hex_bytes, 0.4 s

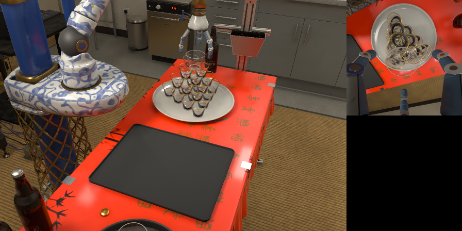R 112 577 1329, 0 100 -1, 95 0 31, 132, tips 0 -74 147, 64 37 147, -64 37 147. Base. Camera 865, 1 58 81, 100 -1 0

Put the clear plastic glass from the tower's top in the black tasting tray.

8027F59A38008008004658008548047737AC80488D7AC804800800800
